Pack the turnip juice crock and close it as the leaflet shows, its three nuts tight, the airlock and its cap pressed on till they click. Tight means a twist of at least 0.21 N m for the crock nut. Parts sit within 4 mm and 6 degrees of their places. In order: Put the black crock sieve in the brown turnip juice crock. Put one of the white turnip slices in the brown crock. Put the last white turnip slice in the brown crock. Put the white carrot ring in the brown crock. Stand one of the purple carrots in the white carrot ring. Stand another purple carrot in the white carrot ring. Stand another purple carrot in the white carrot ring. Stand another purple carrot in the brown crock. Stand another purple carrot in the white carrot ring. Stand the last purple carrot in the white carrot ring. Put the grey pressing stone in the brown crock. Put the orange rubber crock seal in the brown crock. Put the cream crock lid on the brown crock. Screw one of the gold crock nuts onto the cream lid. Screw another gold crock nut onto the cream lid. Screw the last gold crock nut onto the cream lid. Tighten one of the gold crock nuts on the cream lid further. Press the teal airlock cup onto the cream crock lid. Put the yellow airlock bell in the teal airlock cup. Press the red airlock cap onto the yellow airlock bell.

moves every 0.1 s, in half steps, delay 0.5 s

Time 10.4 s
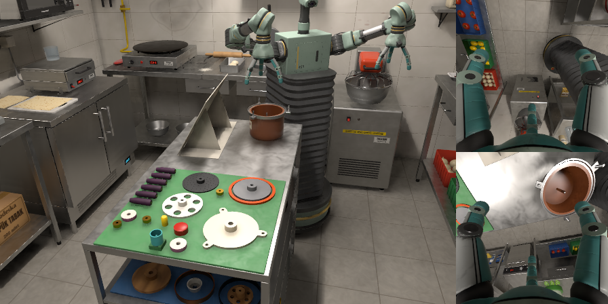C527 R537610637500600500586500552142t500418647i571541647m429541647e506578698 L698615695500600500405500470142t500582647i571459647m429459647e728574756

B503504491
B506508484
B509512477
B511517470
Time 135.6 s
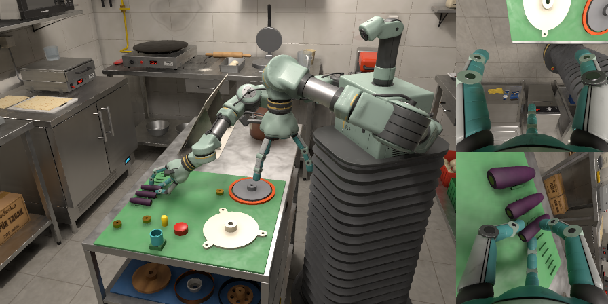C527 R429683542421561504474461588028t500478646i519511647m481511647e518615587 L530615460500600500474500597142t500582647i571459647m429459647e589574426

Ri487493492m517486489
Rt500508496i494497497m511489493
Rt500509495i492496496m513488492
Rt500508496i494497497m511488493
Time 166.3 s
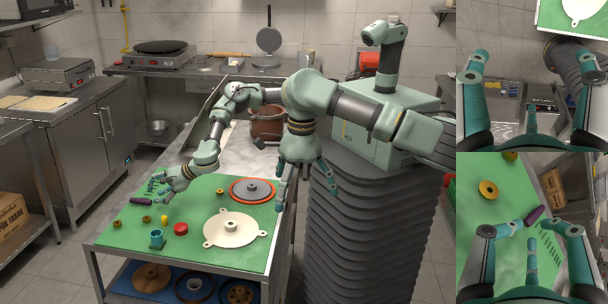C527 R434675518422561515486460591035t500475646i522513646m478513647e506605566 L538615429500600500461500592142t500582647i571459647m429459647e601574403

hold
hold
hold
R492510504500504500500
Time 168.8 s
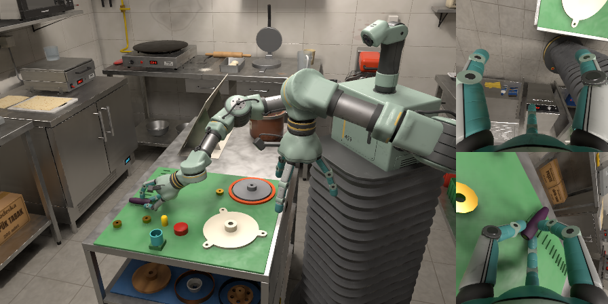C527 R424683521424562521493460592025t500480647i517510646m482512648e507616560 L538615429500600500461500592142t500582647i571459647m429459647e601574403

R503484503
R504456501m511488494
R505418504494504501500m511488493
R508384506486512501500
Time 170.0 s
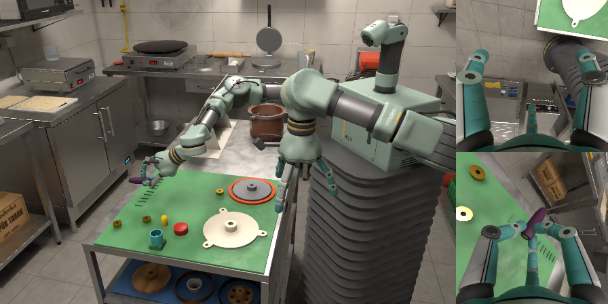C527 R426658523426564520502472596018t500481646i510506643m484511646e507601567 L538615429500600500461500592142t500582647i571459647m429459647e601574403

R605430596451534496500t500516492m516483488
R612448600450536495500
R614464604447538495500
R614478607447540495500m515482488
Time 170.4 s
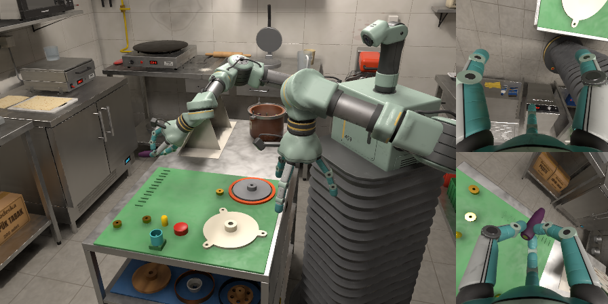C527 R436637533429568517518494598017t500481646i509506642m484510646e509585583 L538615429500600500461500592142t500582647i571459647m429459647e601574403

R610486609447542492500
R607492609445544491500
R606496610445546488500i494496497m515481488
R606498613445546488500
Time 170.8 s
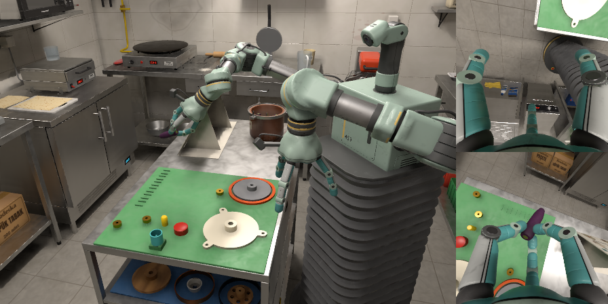C527 R453626548433573511536520591017t500481646i509506642m484510646e516579605 L538615429500600500461500592142t500582647i571459647m429459647e601575403

R604498616446548487500
R603498618447550485500i495497497
R600494621449552484500
R597490621450554482500
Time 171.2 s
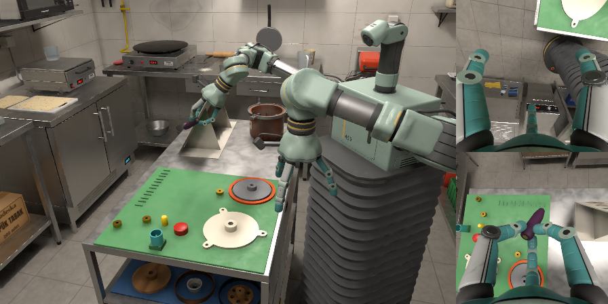C527 R470624566437578502556544570017t500481646i509506642m484510646e526584629 L538615429500600500461500592142t500582647i571459647m429459647e601575403

R595492624452556479500i496497498m515481488
R592496622455560476500
R590502623459564474500
R587504624462568474500
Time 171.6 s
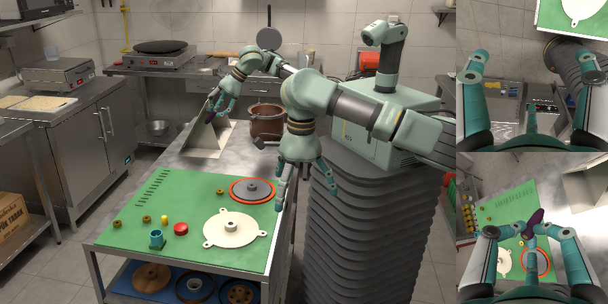C527 R487624585443582494575555537016t500481646i508506643m484510646e542596649 L538615430500600500461500592142t500582647i571459647m429459647e601575403

R586502625466572472500
R584500621470578473500t499516492i497497498m515480488e589518521
R578498616476582473500e592492521
R569496611482584472500e593464519
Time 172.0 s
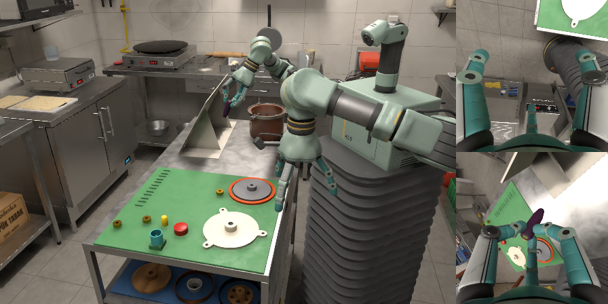C527 R502623605449585488586551496016t500481646i509506643m484510646e560610661 L538615430500600500461500592142t500582647i571459647m429459647e601575403

R563494606488584474500t499516492i498498499e587450514
R557496601492586478500e585442510
R555496594498586483500e581436505 Le497498500
R551498589504588485500e575430500
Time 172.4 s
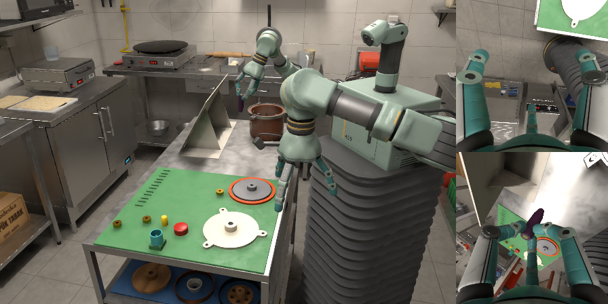C527 R515624626458590490582533453016t500481646i509505643m484510646e575620666 L537615430500600500461500592142t500582647i571459647m429459647e600575403

R551500580507588488500e568432496
R547502572511588493500e559430491
R546506567513586497500t499516492i499498499m515481488e556436489
R544512562514586501500e553438486
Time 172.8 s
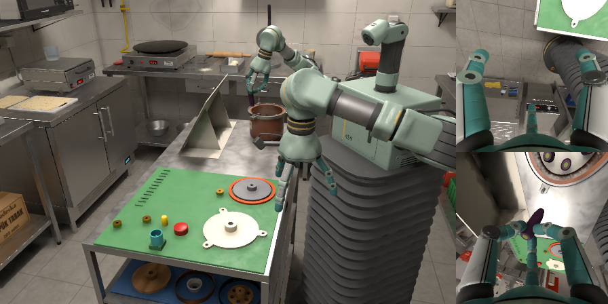C527 R525624643469595500554518418017t500481646i509505643m483510646e590614669 L537615430500600500461500592142t500582647i571459647m429459647e600574403

R546518561517586504500e548444485
R545526558519586508500e540456486
R544538557520586511500e532474490
R539548553519584515500e521490494
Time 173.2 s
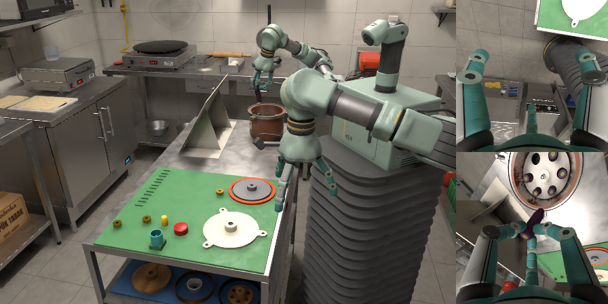C527 R533625658479596517509519402017t500481646i509505643m484510646e602603669 L537615430500600500461500592142t500582647i571459647m429459647e600575403

R533564545516580516500t499516492i500498500e513498497
R526578534514574517500e504506501
R518580522509558515500t499517492e496508502
R510570510505534509500t499517492
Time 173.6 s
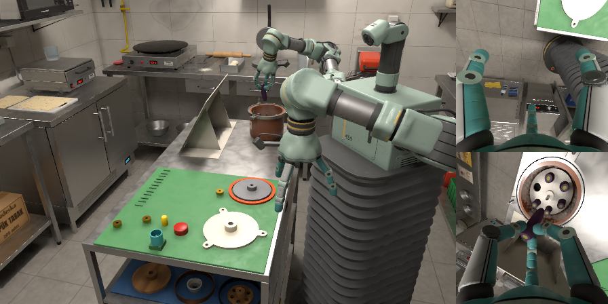C527 R540629668490594534462527412017t500481646i509505643m484510646e611594666 L537615430500600500461500592142t500582647i571459647m429459647e600574403

R506550502t499517492
Rt499517492i500498500
Rt499517492
Rt499516491i501499500m515482488
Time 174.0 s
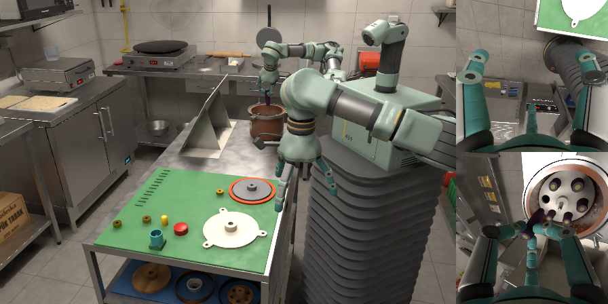C527 R545640676499590544425529440017t500481646i509505643m484510646e614593666 L537615430500600500461500592142t500582647i571459647m429459647e600575403

Rt499516491
Rt499516492
Rt499516492
R503498500t499517492i500499500m515481488
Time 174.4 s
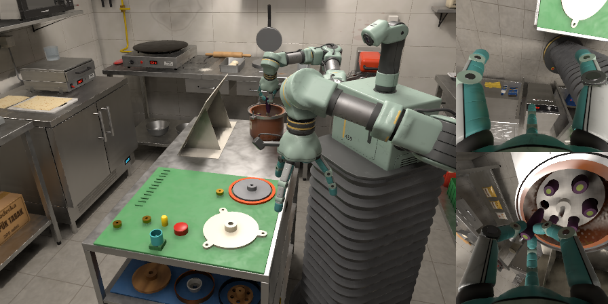C527 R546648677501589546419528449017t500481646i509505643m484510646e614595666 L537615430500600500461500592142t500582647i571459647m429459647e600574403

R503504500503504503500t499517492
R504516501505506507500t499517492e503500500
R506530499508508509500t499517492e503502500
R507540501506508508500t499517492
R504546501505506507500t499517492
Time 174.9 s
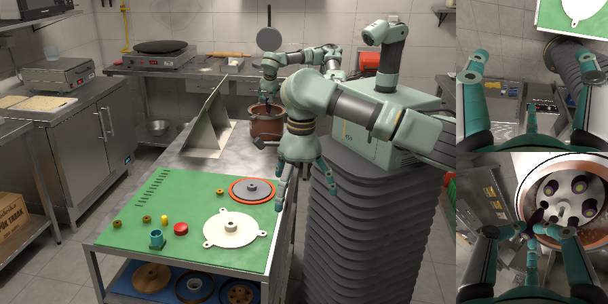C527 R546648677501589545419528448017t500481646i510505643m484510646e614595666 L537615430500600500461500592142t500582647i571459647m429459647e600574403

R503548503t499517492
R504546501t499517492
R504540501t499517492
R503532500t499517492
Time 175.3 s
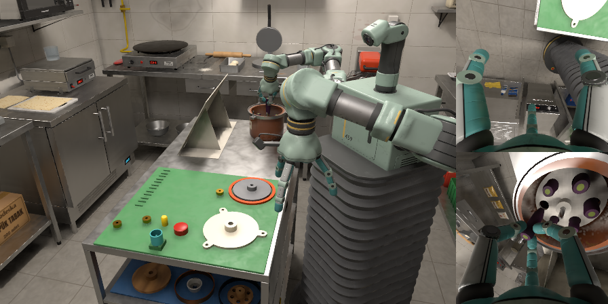C527 R546651677500588547417527451017t500481646i510505643m484510646e614596666 L537615430500600500461500592142t500582647i571459647m429459647e600574403

R503526500t499517492
R503518500t499517492
Rt499517491
Rt499517491
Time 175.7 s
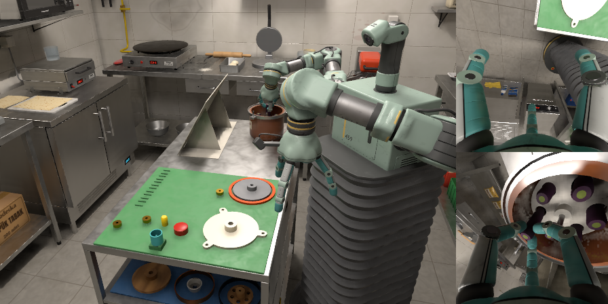C527 R546659678499587549415525454017t500481646i510505643m484510646e615599667 L537615430500600500461500592142t500582647i571459647m429459647e600574403

Rt499517491
Rt499517492i499500500
Rt499516492
Rt499516492
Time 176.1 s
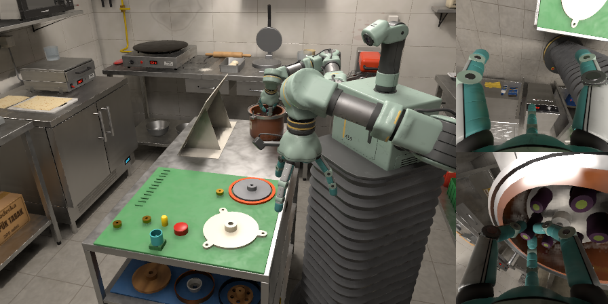C527 R546664678499587549415525454017t500481646i510505643m484510646e614601667 L537615430500600500461500592142t500582647i571459647m429459647e600574403

Rt499517492
R503496497t499517492
Rt499516492
Rt499517492
R503496497t499517492
Rt499517492
Rt499517492
Rt499517492
Rt499513494m513489492
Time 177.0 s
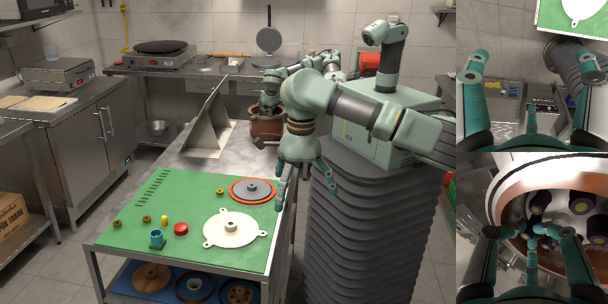C527 R546665678499587549415525454017t500481646i510505643m484510646e614602667 L537615430500600500461500592142t500582647i571459647m429459647e600574403

Rt500504498m504495498
R504496498t500499500i501500500m499500500
Rt500498500i502501500m497500500
Rt500497500i503502500m497500500
R503496500
hold
Ri504503501
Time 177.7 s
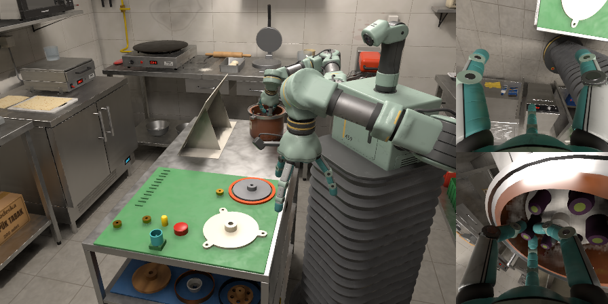C527 R546665678499587549415525454017t500481646i510505643m484511646e614601667 L537615430500600500461500592142t500582647i571459647m429459647e600574403

Ri506504502m499500500
Ri506504502
R503492497i504503502
R503468497
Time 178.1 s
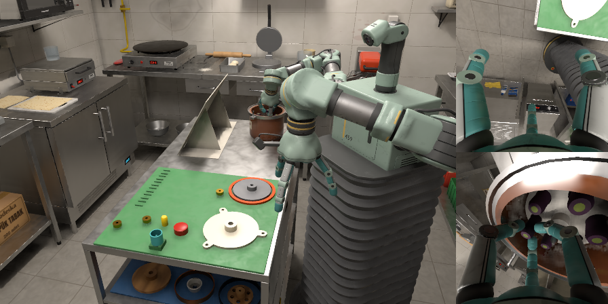C527 R547665678499587549415525454024t500477646i513506643m481512646e614601667 L537615430500600500461500592142t500582647i571459647m429459647e600574403

R504442495498498499500t500495500i505503501m495503500
R504420495495488493500t500487500i512507500m488507500
R502410491493476486500t500485500i513508500m487507500
R497410485490464481500i510506500e499450492
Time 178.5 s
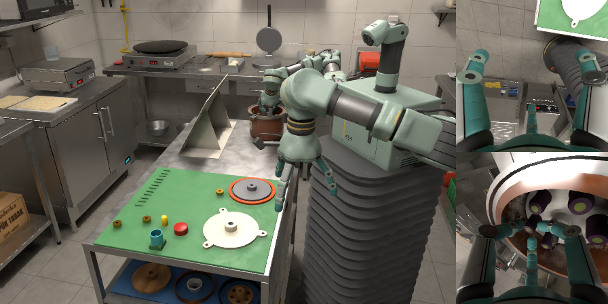C527 R547665678499587549415525454028t500477646i518510645m480512646e614601667 L537615430500600500461500592142t500582647i571459647m429459647e600574403

R493414476488458480500
R488426464487456479500
R485440449487456479500
R478462435487454481500
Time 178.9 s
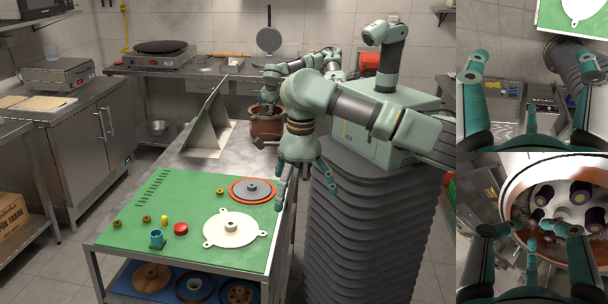C527 R547658677499587548416526452040t500471646i524514646m476514646e615598666 L537615430500600500461500592142t500582647i571459647m429459647e600574403

R474480424487454481500
R472496417486454483500
R470506413486454483500
R470510411486454483500
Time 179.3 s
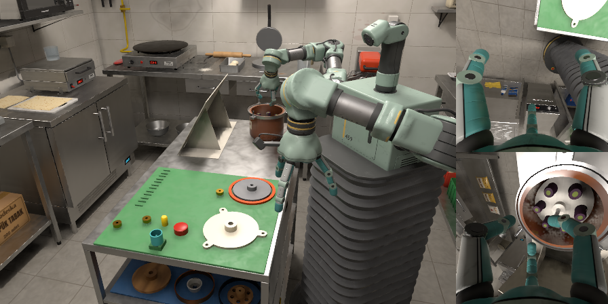C527 R546644674499590543431531434062t500461646i533519646m467519646e615589665 L537615430500600500461500592142t500582647i571459647m429459647e600574403

R471514409487452484500
R471514406486452486500
R469516402485452487500e417526507
R469514397486452489500e408532505
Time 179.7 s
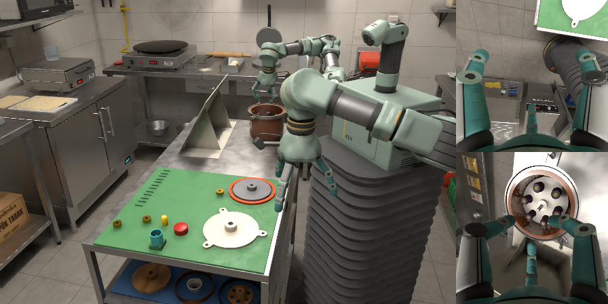C527 R541640662499593536455532417062t500461646i533519646m466519646e608585665 L537615430500600500461500592142t500582647i571459647m429459647e600574403

R470516392486452489500e398538501
R472516386486452489500
R471516381485452490500
R470518372486452491500
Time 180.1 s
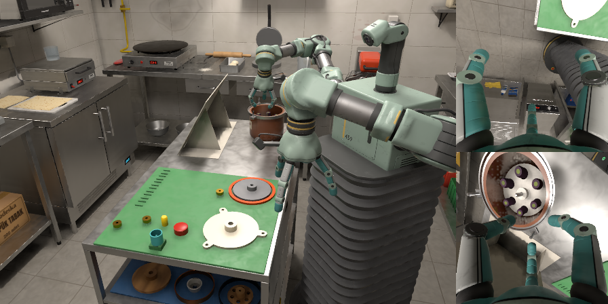C527 R536642647500596529482528406062t500461646i533519646m466519646e598585665 L537615430500600500461500592142t500582647i571459647m429459647e600574403

R469520368485452493500
R468522365487454494500
R471522362487456494500e334636425
R473520356485458496500e343608405
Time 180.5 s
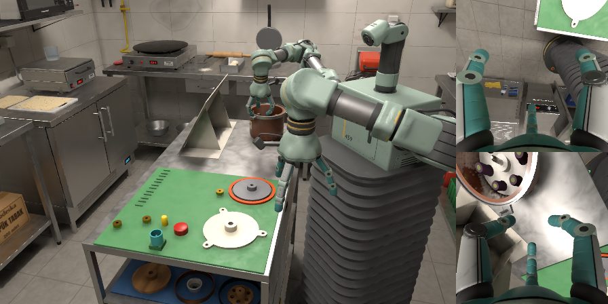C527 R531645630500598521510521403062t500461646i533519646m466519646e582591666 L537615430500600500461500592142t500582647i571459647m429459647e600574403

R476516353487460497500e359566397
R481516350491464498500e370534391
R485518351491468498500e383520384
R488520351493472499500e394508380
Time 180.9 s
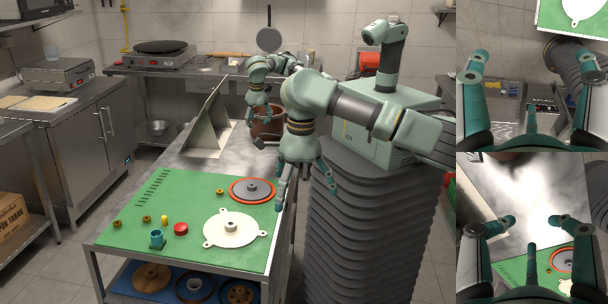C527 R526648608500599514537513408062t500461646i533519646m466519646e559604661 L537615430500600500461500592142t500582647i571459647m429459647e600574403

R491522353493474499500e407504380
R492526356493478499500e419500382
R489532362493480499500e432508382
R489542372494486501500e445520387
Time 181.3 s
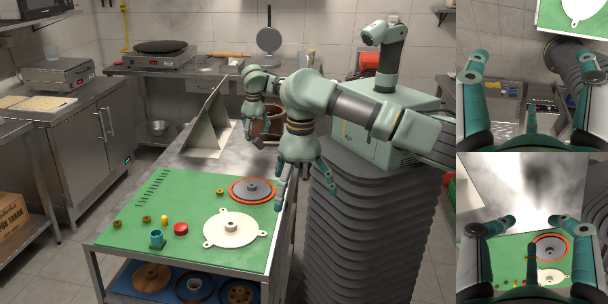C527 R521652585500600507557505418062t500461646i533519646m466519646e535619644 L537615430500600500461500592142t500582647i571459647m429459647e601574403

R490550389494488501500
R495552424
R500548459
R503532487499498502500
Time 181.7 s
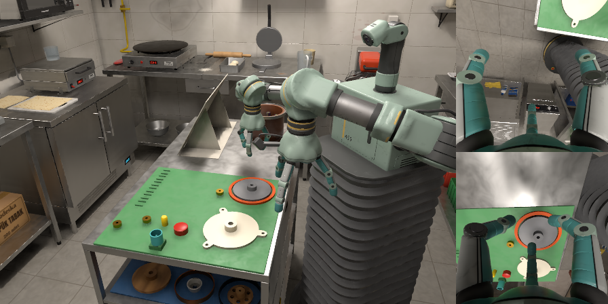C527 R519656560500600503569502428062t500461646i533519646m466519646e519620624 L537615429500600500461500592142t500582647i571459647m429459647e601574403

hold
hold
hold
hold
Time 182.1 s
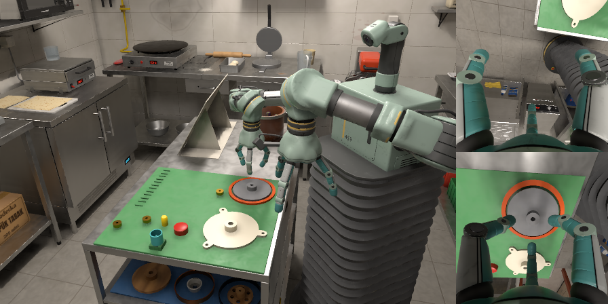C527 R518664541501600501575500433062t500461646i533519646m466519646e511624608 L537615429500600500461500592142t500582647i571459647m429459647e601574403

hold
hold
R502498501
R500498503
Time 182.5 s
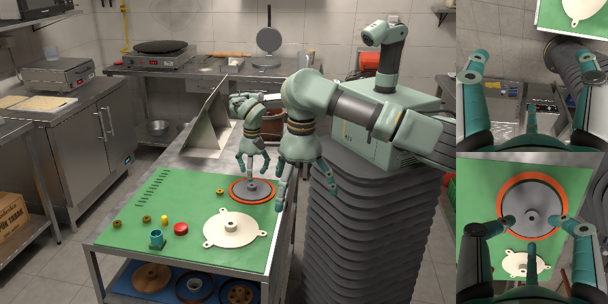C527 R518668539500600500575500434062t500461646i533519646m466519646e511627606 L538615429500600500461500592142t500582647i571459647m429459647e601574403

hold
hold
hold
R503518500
R504538498
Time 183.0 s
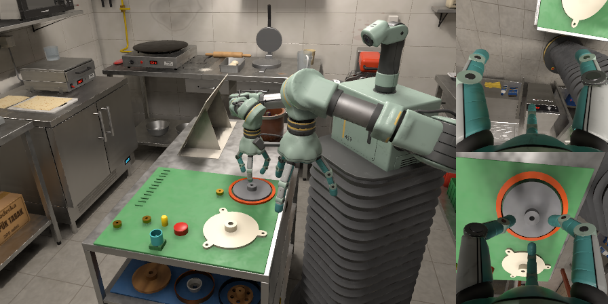C527 R518669539500600500575500434062t500461646i533519646m466519646e512627606 L538615429500600500461500592142t500582647i571459647m429459647e601574403

R506558499
R504562501
R503554503
R503540503
R503524503
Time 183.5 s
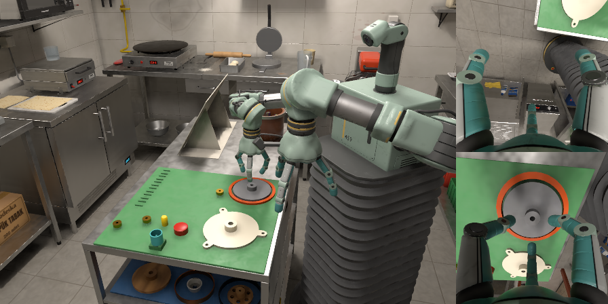C527 R517669539500600500575500434062t500461646i533519646m466519646e512627607 L538615429500600500461500592142t500582647i571459647m429459647e601574403

hold
hold
Rt500503500i497498500m504498500
R500498500t500511500i490494500m510494500
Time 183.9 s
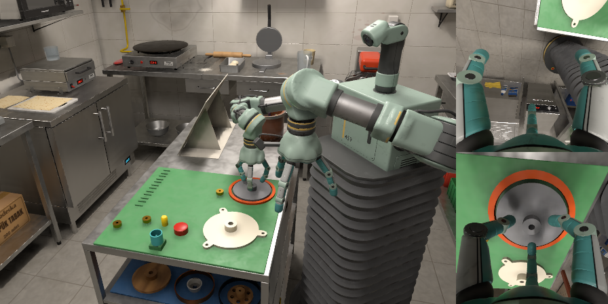C527 R518679539500600501575500434062t500461646i533519646m466519646e513633607 L538615429500600500461500592142t500582647i571459647m429459647e601574403

Rm510494500
Rt500511500i490494500m510494500
Rt500511500i490494500m510494500
Rt500503501i498499500m502499500
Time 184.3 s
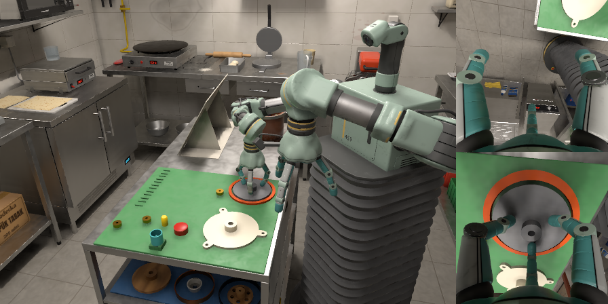C527 R518682539500600500575500434062t500461646i533519646m466519646e514635608 L538615429500600500461500592142t500582647i571459647m429459647e601574403

Rt500503498i493496496m508496496
Rt500510494i484491491m517490490
Rt500515492i480488488m522488487
Ri482490490m520489489
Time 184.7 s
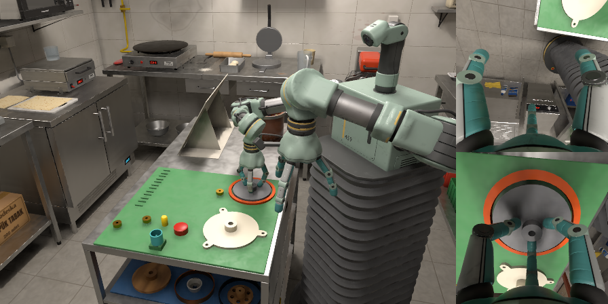C527 R518682539500600500575500434039t500472646i524514646m476513647e514635608 L538615429500600500461500592142t500582647i571459647m429459647e601574403

hold
Rt500513494
Rm519488490
hold
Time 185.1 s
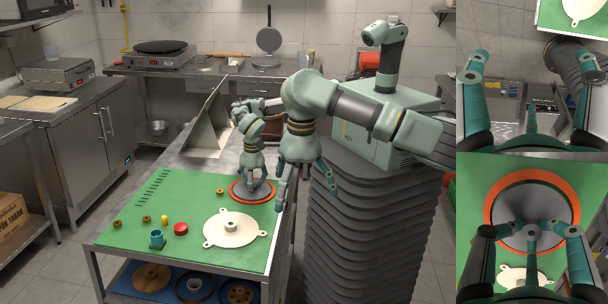C527 R518682539500600500575500434030t500477645i519511645m480511646e514635608 L538615429500600500461500592142t500582647i571459647m429459647e601574403

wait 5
R503470500
R503442503
R506406518t500515493i481489489m520487488
R509384539498498499500t500514494i483489491m518488490
R514384568t500516492i480488488m521486487
R516394594500496500500t500519491i478486486m524485485
R518414613t500521489i475485483m527484482
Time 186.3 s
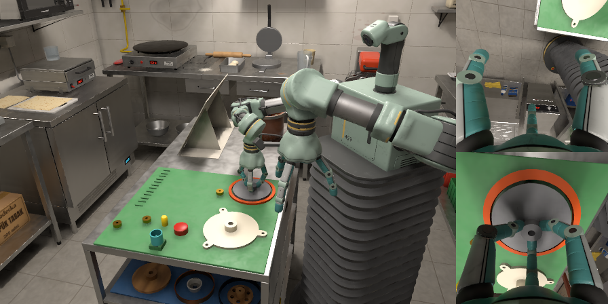C527 R518682539500600501575500434029t500477645i519511645m480511646e514635608 L537615429500600500461500592142t500582647i571459647m429459647e601574403

R519426625
R521442631500498500500i476485484
R525454634500496500500
R525464634
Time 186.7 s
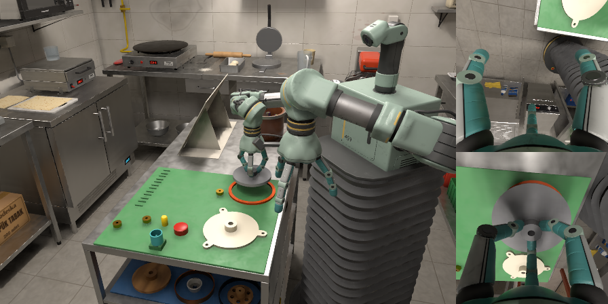C527 R518666544500600500575500434028t500477645i518511645m480511646e513625612 L537615429500600500461500592142t500582647i571459647m429459647e601574403

R527468634501496498500
R527468634
R528466637
R529466635500498500500
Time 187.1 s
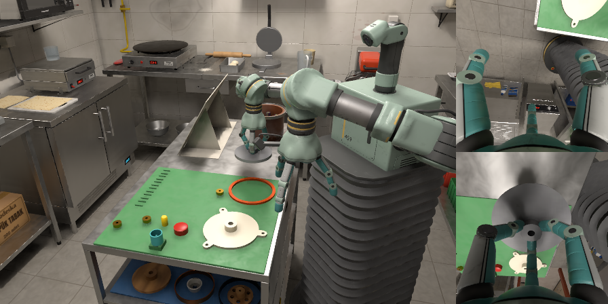C527 R521654563500600500576500435028t500477645i518511645m481511645e522616630 L537615430500600500461500592142t500582647i571459647m429459647e601574403

R529466632i476484484m526483482
R530466631502496501500
R531464632
R534464632503496500500
